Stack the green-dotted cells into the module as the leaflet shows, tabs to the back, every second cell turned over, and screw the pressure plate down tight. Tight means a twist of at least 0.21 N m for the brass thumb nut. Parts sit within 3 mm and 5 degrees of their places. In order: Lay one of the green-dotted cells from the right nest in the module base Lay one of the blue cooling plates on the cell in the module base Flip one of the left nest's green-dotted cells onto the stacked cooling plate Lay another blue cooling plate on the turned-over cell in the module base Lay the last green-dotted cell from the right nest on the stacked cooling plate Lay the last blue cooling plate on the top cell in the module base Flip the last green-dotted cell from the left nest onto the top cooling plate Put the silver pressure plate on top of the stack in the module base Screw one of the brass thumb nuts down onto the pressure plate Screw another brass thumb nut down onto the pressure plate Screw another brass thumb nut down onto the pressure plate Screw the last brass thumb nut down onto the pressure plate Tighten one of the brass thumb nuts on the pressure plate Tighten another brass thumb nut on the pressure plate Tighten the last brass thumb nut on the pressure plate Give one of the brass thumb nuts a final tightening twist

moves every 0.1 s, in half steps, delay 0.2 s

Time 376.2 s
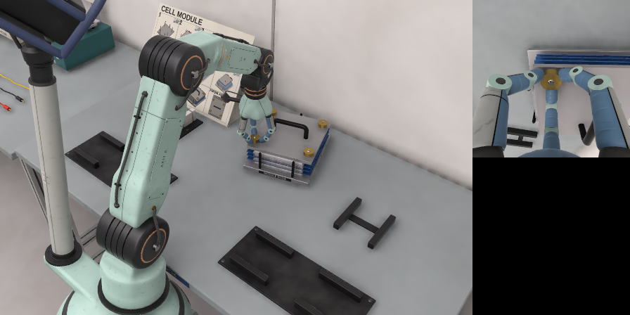C541 R507724528500600500580500560023t500480646i517510646m484510646e464624461

R498500500500528500500t500515493i478488488m519488489
R498500500500534500500t500517491i475487485m521485486
R498502500500536500500t500519490i472487482m522483484
R498500502500534500500t500520489i470487481m522481483
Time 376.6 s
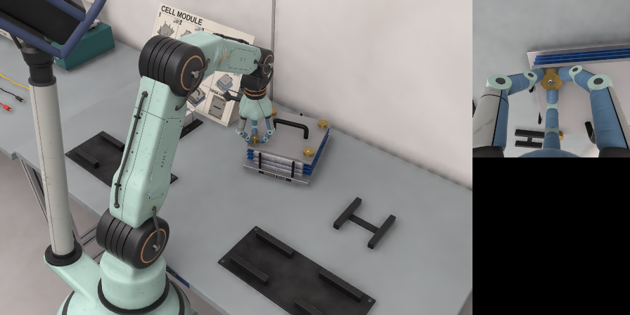C541 R507724527500600500589500546023t500481646i518508646m485511646e464624461

R498500502500532500500i469489481m521481484
R499500504500524500500i468490481
R499500504500512500500i467492481m519481485
hold
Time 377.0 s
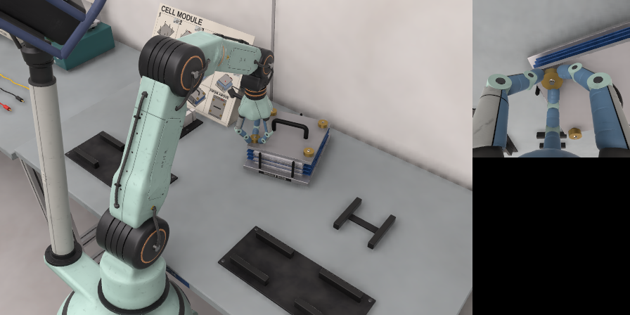C541 R507724527500600500597500524022t500481645i521505646m488512645e464624461

Ri466493481m518479485
hold
R499500504500516500500i465494481m517478485
R499500504500540500500
R501500504500542500500
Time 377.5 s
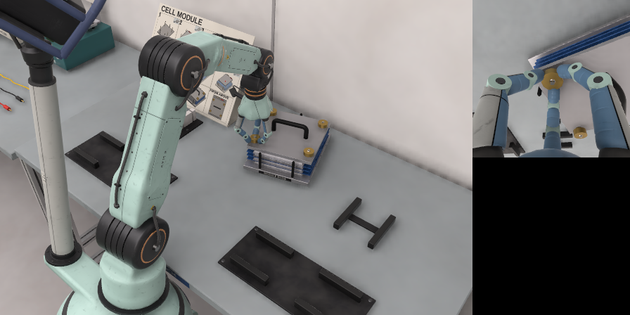C541 R506724527500600500598500521022t500481645i520505646m488512645e464624461

R500500500500524500500t501519490i467497482m519475483
Rt501519490i468499482m519474483
Rt501519490i467501482m519473483
hold
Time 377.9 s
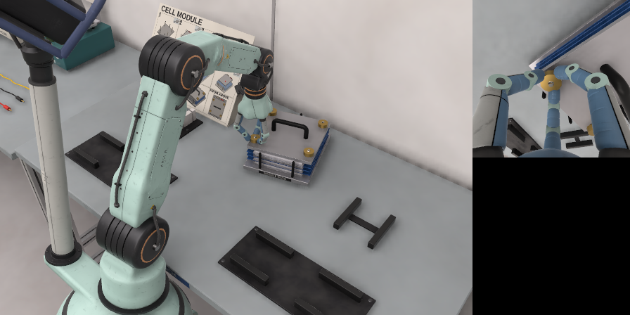C541 R506724528500600500600500500021t500482645i517503646m486513646e464624462

R502500498500514500500t501519490i466502482m518472482
R502500498500538500500
R502500498500540500500t501519490i466504482m517470482
R501500496500522500500
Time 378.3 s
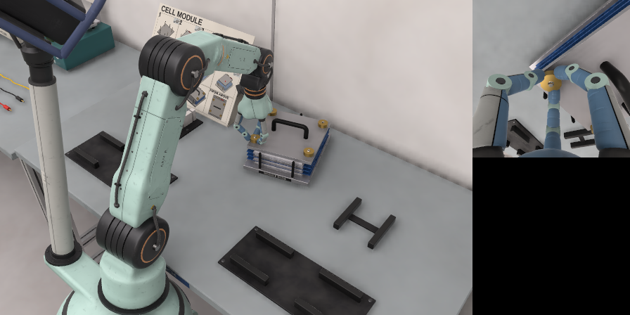C541 R506724528500600500599500487021t500482645i517502645m486514646e464624462

Rt501519490i466507483m516467482
Rt501519490m515467481
R501500496500504500500t501519490
Rt501519490m516467481
Rt501519490
Rt501510495i481501492m512484491
Rt500499500i499500500m501500500
Rt500498500i502501500m498501500
Rt500496500i502504500m495501500
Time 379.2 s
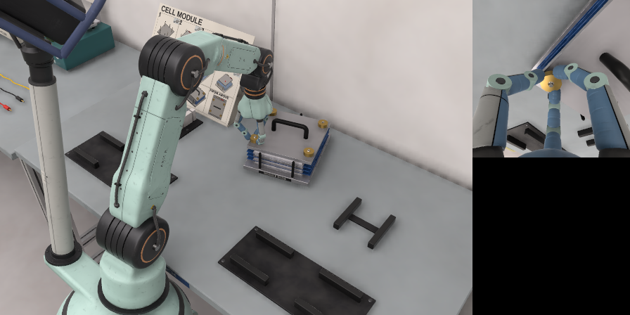C541 R506724528500600500598500479022t500481645i518500645m487515646e464624462

Rt500491500i509509500m489502500
Rt500489501i508513501m489501501
R500500500t500494501i507513501m492500501
Ri501508501m496499501
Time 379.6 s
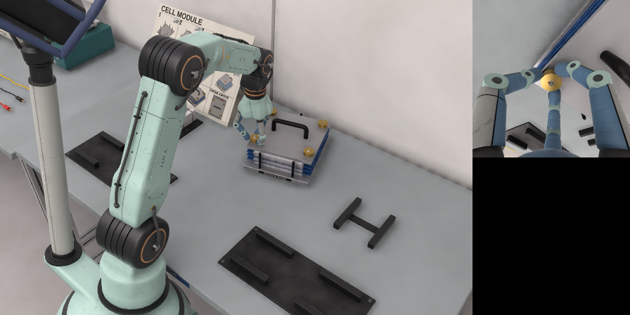C541 R506724527500600500597500478031t500476645i523503646m483516646e464624461

R500492500i498503500m498499500
R500474500502500500500m499499500
R501450496506502499500
R502426490510502497500
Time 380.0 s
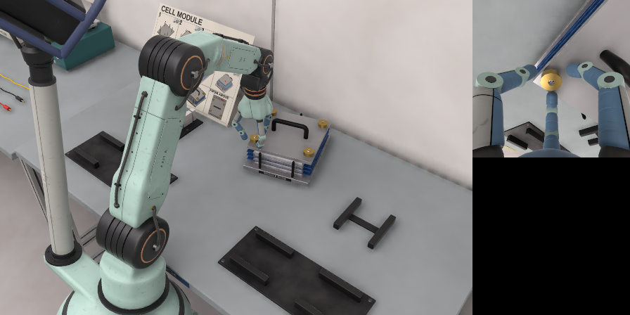C541 R506722527500600500597500477045t500470646i527515647m474516647e463623460

R507408479511504494500
R513396466511506494500
R521408448509510495500
R528426429506516497500
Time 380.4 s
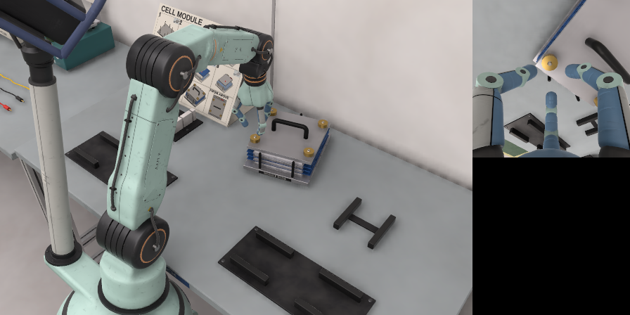C541 R507708525503600506597499475044t500470646i526515646m474515646e459619453

R535450412500522500500
R543474398494526503500
R548488392491528505500
R548496392489530506500
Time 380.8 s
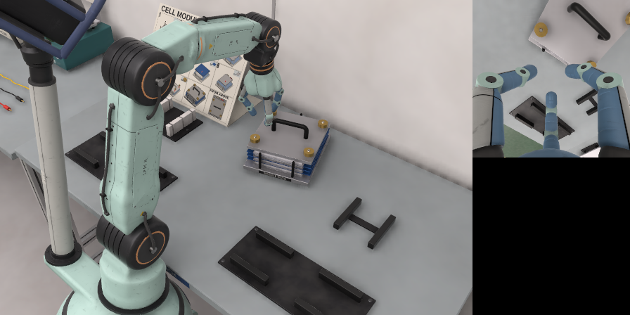C541 R514690507506599510592498462044t500470646i526515646m474515646e450614439

R547500394489530508500
R544502400491528507500
R536502420493524505500
R524502446492518503500
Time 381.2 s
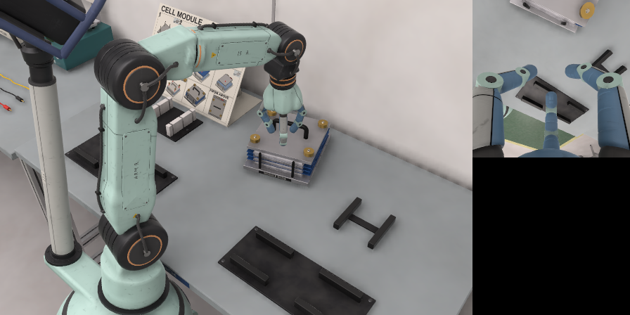C541 R523689486503600504583500445044t500470646i526515646m474515646e449614438

R512502470494510501500
R504502489
R502502498
hold
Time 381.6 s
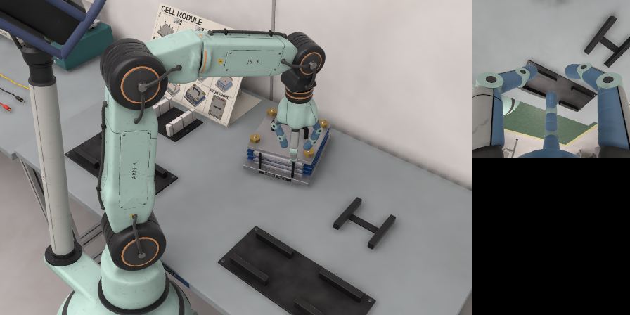C541 R529689473500600500575500434044t500470646i526515646m474515646e450614438

hold
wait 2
R500502500
hold
hold
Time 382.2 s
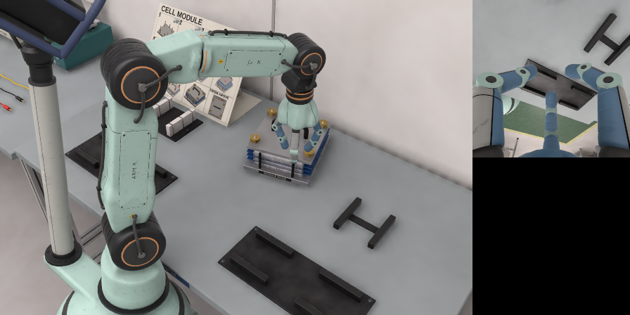C541 R529690473500600500575500434044t500470646i526515646m474515646e450614439

hold
hold
hold
hold
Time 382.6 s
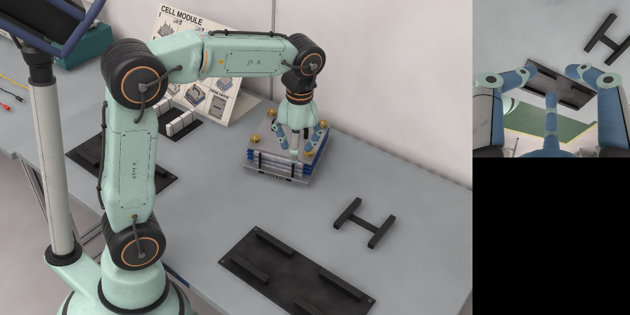C541 R529690473500600500575500434044t500470646i526515646m474515646e450614439

hold
hold
hold
hold
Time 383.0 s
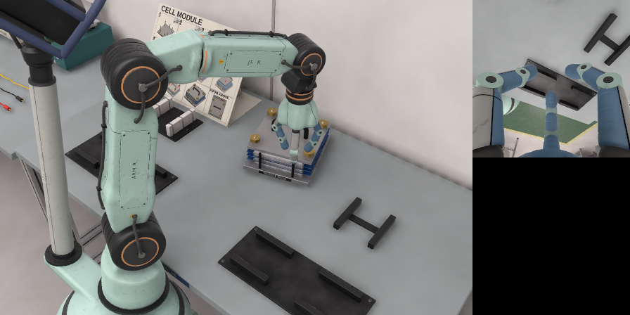C541 R529690473500600500575500434044t500470646i526515646m474515646e450614439

done
